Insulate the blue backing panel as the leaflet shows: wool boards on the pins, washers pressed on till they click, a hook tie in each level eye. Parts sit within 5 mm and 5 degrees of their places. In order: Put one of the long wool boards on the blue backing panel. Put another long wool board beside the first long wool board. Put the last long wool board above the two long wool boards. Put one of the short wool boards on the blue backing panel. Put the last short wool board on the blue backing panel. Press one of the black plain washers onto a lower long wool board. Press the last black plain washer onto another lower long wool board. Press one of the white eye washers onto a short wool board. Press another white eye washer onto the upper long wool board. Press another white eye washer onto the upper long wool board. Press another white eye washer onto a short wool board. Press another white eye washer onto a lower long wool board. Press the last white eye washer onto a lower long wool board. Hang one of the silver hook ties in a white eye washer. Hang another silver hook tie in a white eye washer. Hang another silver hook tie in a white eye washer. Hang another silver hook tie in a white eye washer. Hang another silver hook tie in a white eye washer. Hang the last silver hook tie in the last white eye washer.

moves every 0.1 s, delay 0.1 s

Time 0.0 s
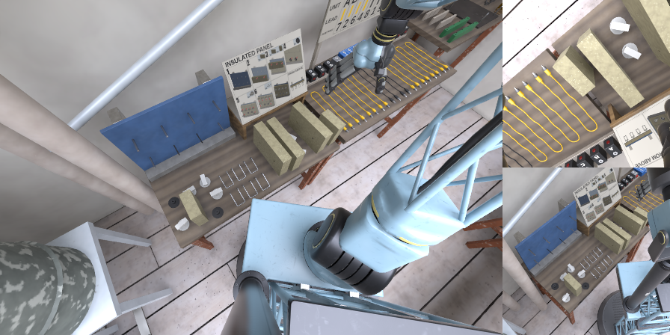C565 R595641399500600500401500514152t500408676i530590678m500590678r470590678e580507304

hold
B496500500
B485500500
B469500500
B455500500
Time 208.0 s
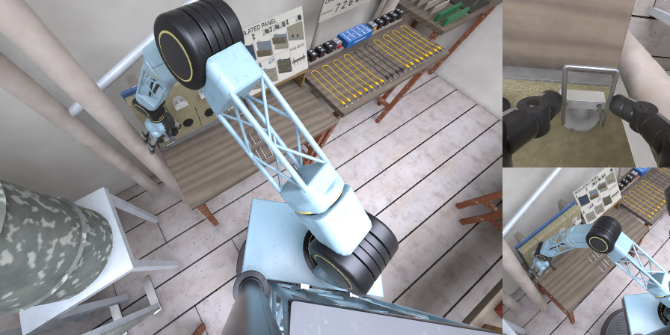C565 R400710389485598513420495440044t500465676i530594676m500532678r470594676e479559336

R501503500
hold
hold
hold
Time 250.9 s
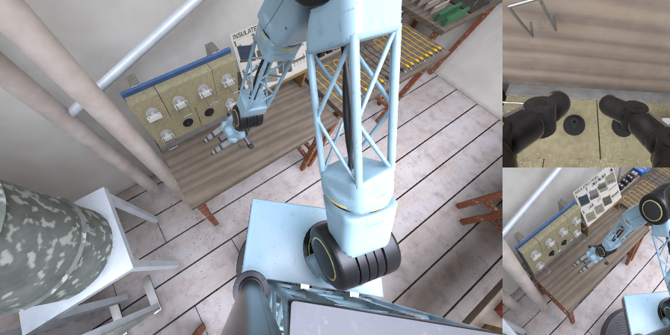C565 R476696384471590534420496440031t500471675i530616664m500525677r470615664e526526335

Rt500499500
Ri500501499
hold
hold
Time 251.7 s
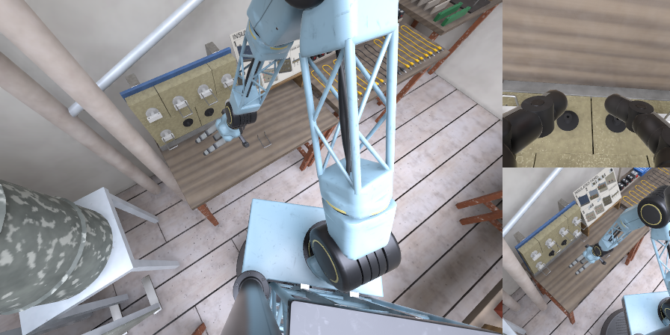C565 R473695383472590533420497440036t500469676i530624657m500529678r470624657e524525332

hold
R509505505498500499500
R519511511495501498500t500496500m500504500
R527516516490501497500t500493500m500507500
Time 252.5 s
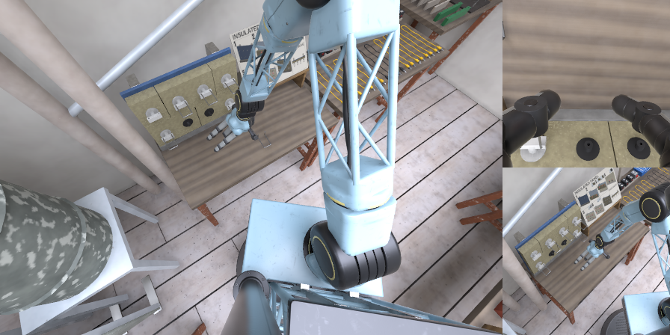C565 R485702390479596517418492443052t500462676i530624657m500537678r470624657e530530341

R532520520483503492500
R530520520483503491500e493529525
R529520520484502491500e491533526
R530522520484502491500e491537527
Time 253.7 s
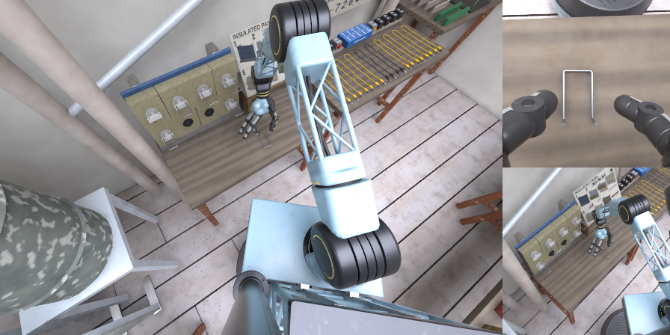C565 R519730412510588455410489459055t500460676i530624657m500538678r470624657e527578373

R500505502
hold
hold
hold
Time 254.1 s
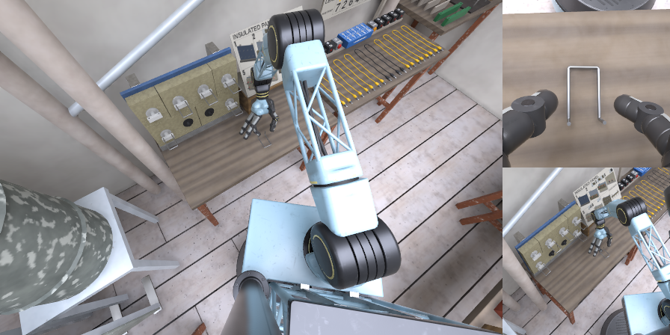C565 R519733414511588453409490459055t500460676i530624657m500538678r470624657e526583375

R495508505
R490515511499500499500
R488522513
R490523512
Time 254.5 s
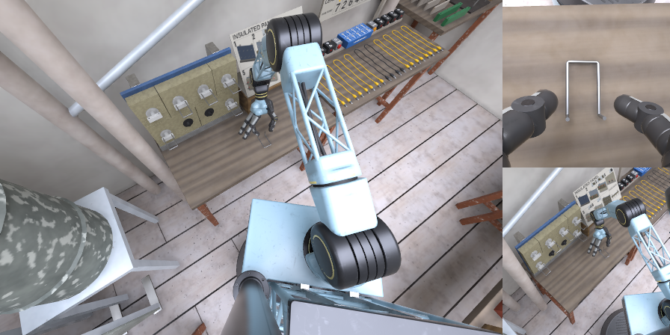C565 R517736416512587453409490459055t500460676i530624657m500538678r470624657e525587376

R495521506500499500500
R498517502e495516502
R499510500e496509501
Re498502500
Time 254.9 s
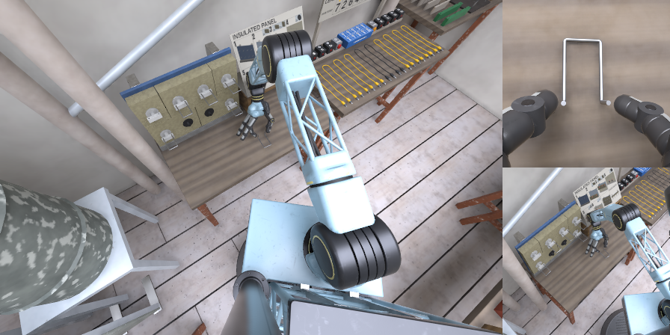C565 R515744419513587452410490458055t500460676i530624657m500538678r470624657e523597378

hold
Rt500504500m500496500
Rt500505500m500495500
Rt500505500m500495500
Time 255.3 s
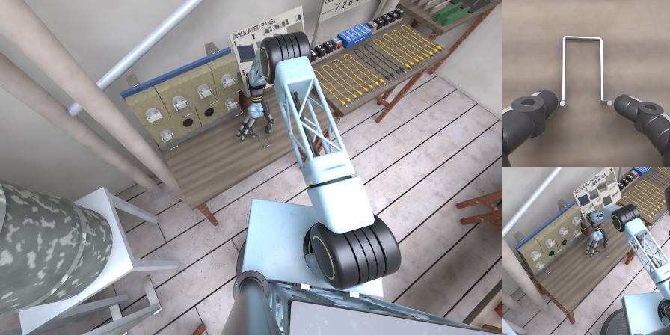C565 R515745419513587452410490458054t500460676i530624657m500538678r470624657e523598378

Rt500506500m500495500
Rt500502500m500499500
Rt500503499i500499501m500494499r500499501
Rt500506498i500494505m500489497r500495504
Rt500509498i500493506m500485496r500493506
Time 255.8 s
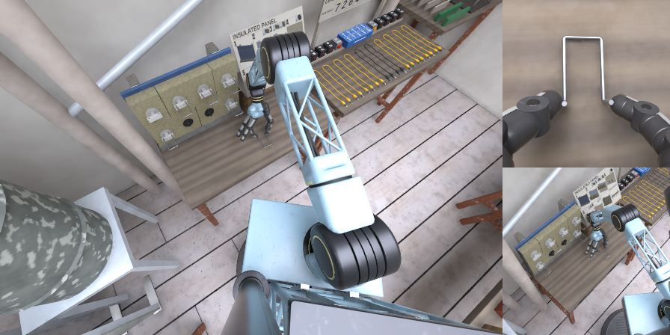C565 R515745419513587452410490458046t500465676i530624657m500534679r470624657e523598378

Ri500492506r500493506
Rt500509498i500492506m500486497r500492506
Ri500492506r500492506
Ri500492505r500492506
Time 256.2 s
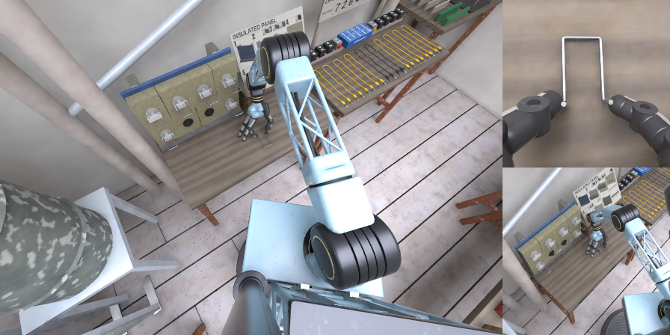C565 R515745419513587452410490458043t500466676i530616664m500532678r470617664e523598378

Ri500492505m500486496r500492505
R501498500i500492505r500492505
R503489497501501500500i500492505r500495503
R505479495503501501500t500509498i500492505r500494503
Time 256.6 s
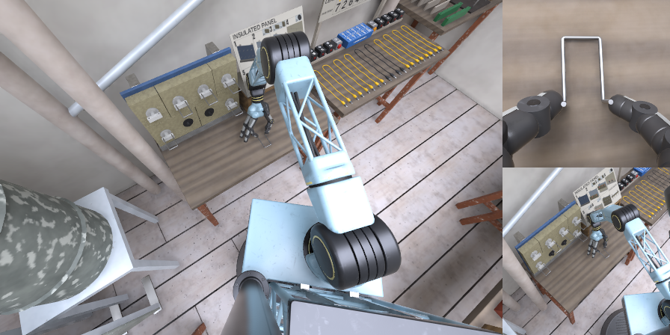C565 R515745419513587452410490458043t500465676i530606671m500532678r470606671e523597378

R507474495508501501500
R509477496513502502500
R509481497517502502500i500499500r500496502
R509483497519502503500
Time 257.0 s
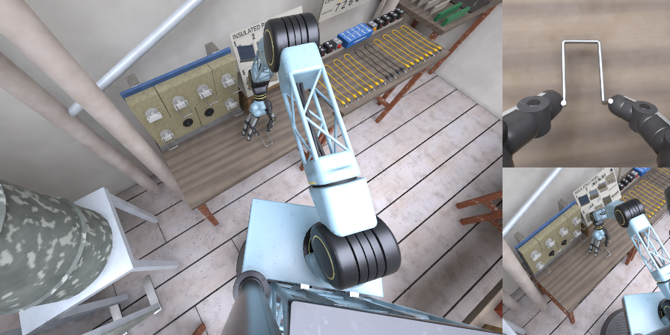C565 R517737418511592461409493459043t500465676i530599675m500532678r470600674e524582374

R508484497520501503500r500496502
R509484497521500503500i500498501
R510485498521499503500
R510485498520498503500
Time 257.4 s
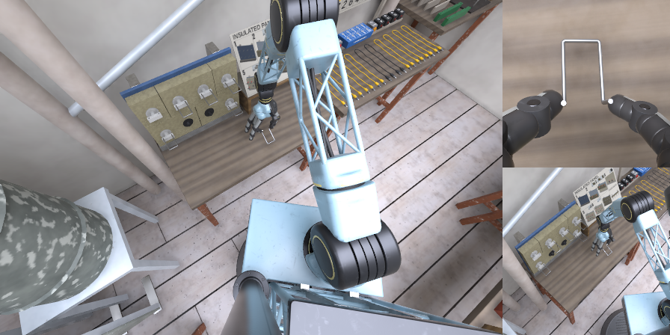C565 R520730417506599488408501460043t500465676i530598675m500532678r470597676e526563366

R510486498520497503500
R510487498520496504500
R511488498520495505500
R513489499519494505500
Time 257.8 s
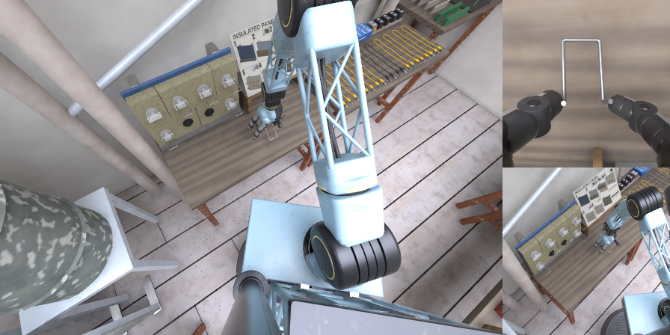C565 R524725417501599516410508458043t500465676i530596676m500532678r470596676e529551359

R515490500518493506500
R515492500518493507500
R518495501518492509500
R518499501517492510500
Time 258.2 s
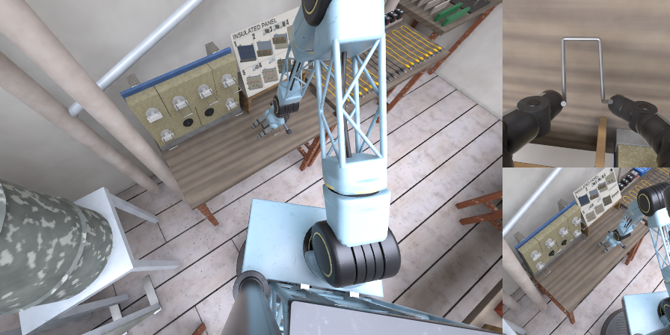C565 R530720418491591540413512453043t500465676i530596676m500532678r470596676e540546358

R519503502516491512500e563520515
R518506502515491513500e564527516
R517509502514491514500e568535516
R516511502514492515500
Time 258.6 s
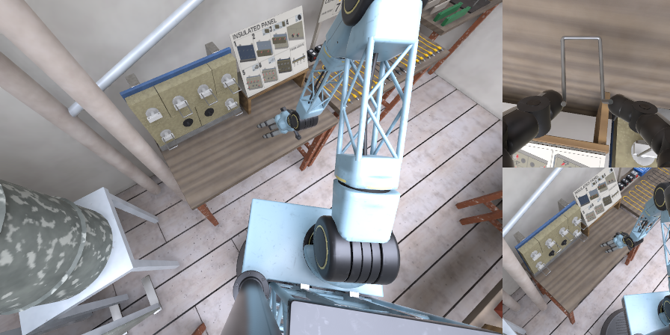C565 R536720419473577557417511445043t500465676i530596676m500532678r470596676e563552363

R516513502514493516500
R515513501513493516500
R516513502513493517500
R516513502512494517500
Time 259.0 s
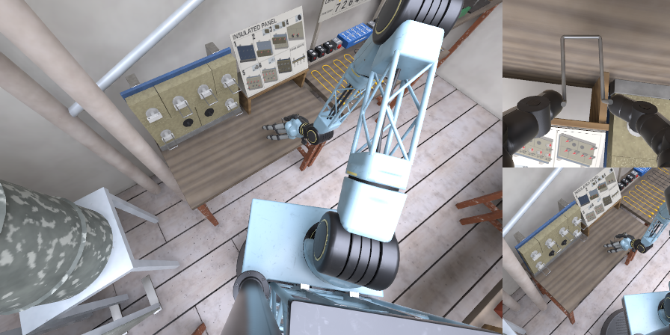C565 R541724420453559566421505439043t500465676i530596676m500532678r470596676e587568368

R517514503511495516500
R517515503510496514500
R514516502507498511500
R511516501504499506500
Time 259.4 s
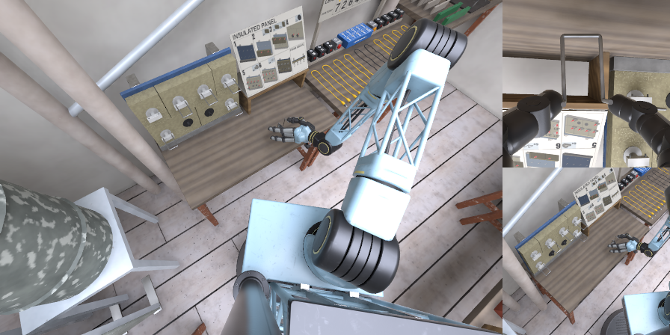C565 R547728421438537570425498434043t500465676i530596676m500532678r470596676e607588369

R505510501
R502504500501500501500
hold
hold
